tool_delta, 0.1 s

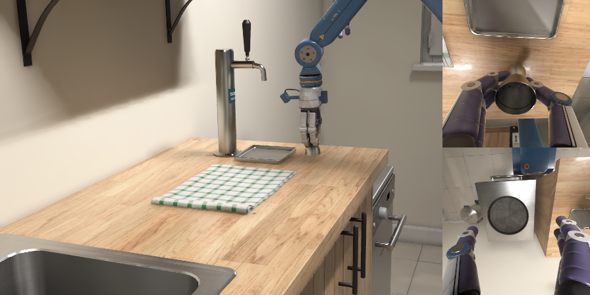R 375 114 1960, 0 100 0, -41 0 -91, 126, tips 0 -75 146, 12 74 147, -12 74 147. L 233 375 1608, 5 100 5, 41 -6 91, 18, tips 0 19 145, 12 -18 147, -12 -15 145. Camera 1340, -1 23 97, 100 4 0

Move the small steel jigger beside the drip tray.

R500500500 L514506511499501500485t500492497i500509497m500504498
